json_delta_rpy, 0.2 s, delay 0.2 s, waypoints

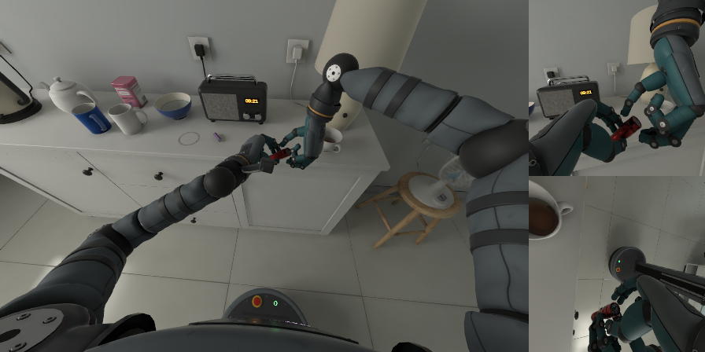R 490 -31 114, 20 70 -69, -54 -51 -67, 35, tips 15 22 124, 24 72 125, 7 72 125, -10 40 66, -21 39 59. L 499 4 89, 40 -57 -72, -90 -13 -41, 16, tips 16 -31 124, 24 -62 126, 5 -62 125, -10 -43 56, -22 -41 51. Camera 130 7 468, 61 5 -79, 8 -100 0

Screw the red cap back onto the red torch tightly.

{"right": {"position": {"x": -2.2, "y": 0.1, "z": 0.4}, "rotation": {"roll": -22.5, "pitch": -29.0, "yaw": 42.3}, "grip": 0.37, "thumb": {"thumb_x": -0.1, "thumb_y": 0.2, "thumb_z": 0.0}, "middle": {"middle_x": 0.0, "middle_y": -0.1, "middle_z": 0.0}, "ring": {"ring_x": -0.1, "ring_y": 0.2, "ring_z": -0.6}, "little": {"little_x": 0.3, "little_y": 0.0, "little_z": 0.1}}, "left": {"position": {"x": 2.3, "y": 0.0, "z": 1.0}, "rotation": {"roll": 2.6, "pitch": 17.3, "yaw": -15.7}, "grip": 0.02, "thumb": {"thumb_x": 2.1, "thumb_y": -21.7, "thumb_z": -7.8}, "index": {"index_x": -2.6, "index_y": 11.8, "index_z": -4.1}, "middle": {"middle_x": -0.3, "middle_y": 9.0, "middle_z": -3.6}, "ring": {"ring_x": -0.1, "ring_y": -0.2, "ring_z": -0.2}, "little": {"little_x": 0.4, "little_y": 0.0, "little_z": 0.0}}}
